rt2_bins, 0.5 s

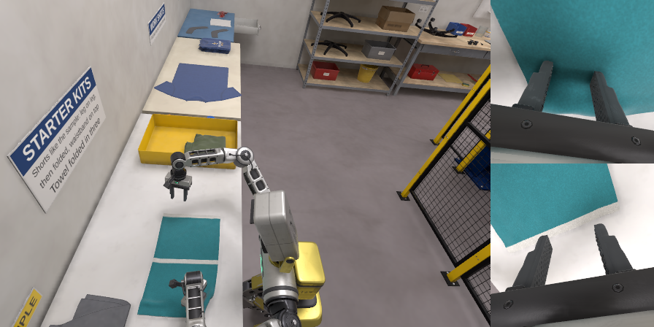R 479 -323 992, 3 15 -99, 98 -18 0, 50. L 364 81 817, 0 0 -100, -45 -89 0, 44. Base. Camera 295 496 2010, -9 -72 -68, -99 3 11

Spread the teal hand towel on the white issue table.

0 128 128 128 128 128 128 139 128 128 125 128 128 128 184 128 128 128
